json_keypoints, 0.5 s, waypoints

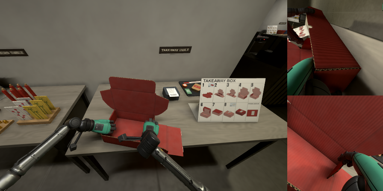R 408 -56 852, 16 -4 -99, 96 -22 16, 96, tips 15 -23 117, 21 116 118, 3 116 119, -12 117 116, -28 114 95. L 492 170 802, 55 -10 -83, 23 97 4, 8, tips 14 -35 124, 21 -58 124, 4 -59 124, -12 -58 121, -28 -57 109. Base. Head -5 35. Camera 114 -9 1368, 78 -7 -63, -9 -100 0
{"right": {"points": [388.4, -51.3, 970.9, 351.8, -43.1, 843.0, 463.4, -68.3, 862.0], "thumb": [15.0, -22.7, 117.1], "index": [21.2, 116.4, 118.0], "middle": [3.4, 116.2, 118.5], "ring": [-12.2, 117.2, 115.7], "little": [-28.0, 113.8, 94.9]}, "left": {"points": [425.4, 182.2, 901.5, 495.3, 184.0, 803.0, 488.7, 156.7, 801.8], "thumb": [13.7, -35.3, 123.6], "index": [20.8, -57.7, 124.5], "middle": [4.2, -58.9, 124.2], "ring": [-12.1, -57.7, 121.1], "little": [-27.5, -57.5, 109.2]}, "base": [0.0, 0.0, 0.000], "head": [-0.086, 0.612]}

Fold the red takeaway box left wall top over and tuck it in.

{"right": {"points": [393.5, -51.6, 966.0, 351.8, -42.2, 839.7, 464.1, -67.6, 854.1], "thumb": [15.0, -22.6, 117.7], "index": [21.2, 115.4, 118.1], "middle": [3.5, 111.9, 120.4], "ring": [-12.2, 116.6, 115.6], "little": [-28.2, 113.9, 95.7]}, "left": {"points": [435.0, 184.2, 909.4, 496.6, 182.5, 805.7, 490.0, 158.5, 805.2], "thumb": [15.7, -38.9, 122.5], "index": [20.7, -56.8, 124.3], "middle": [4.2, -58.8, 124.1], "ring": [-12.0, -58.6, 121.1], "little": [-27.5, -57.3, 109.1]}, "base": [-0.1, 0.5, 0.000], "head": [-0.083, 0.612]}
